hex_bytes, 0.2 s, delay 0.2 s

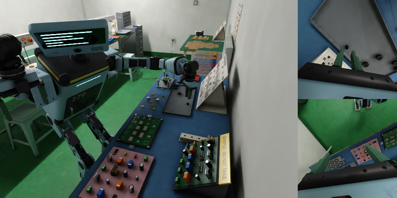R -420 337 525, 0 100 0, 59 0 81, 110. L 247 612 1066, -1 100 1, -33 -1 94, 23. Base. Camera 682, -1 51 86, 100 2 0

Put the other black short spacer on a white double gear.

8008008008008008000007FE7FF823800800800CB3800800800
